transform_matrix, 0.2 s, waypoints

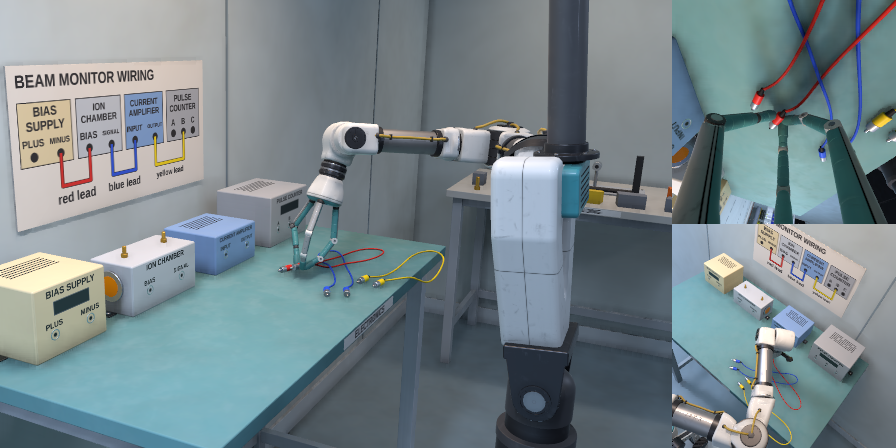R 568 -314 28, 13 34 -93, -95 30 -2, 5, tips 0 -19 198, 1 2 198, -6 1 200. Base. Camera -110 1046 525, 39 -88 -26, -91 -42 4
matrix: -0.271 -0.954 0.125 0.568 -0.891 0.298 0.344 -0.314 -0.365 -0.018 -0.931 0.028; gripper: 0.005; thumb: 0.000 -0.019 0.198; index: 0.001 0.002 0.198; middle: -0.006 0.001 0.200
base: 0.000 0.000 0.000

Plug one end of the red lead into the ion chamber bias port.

matrix: -0.272 -0.954 0.124 0.569 -0.891 0.298 0.343 -0.315 -0.365 -0.017 -0.931 0.052; gripper: 0.023; thumb: 0.000 -0.002 0.192; index: -0.022 -0.012 0.186; middle: 0.023 -0.013 0.185
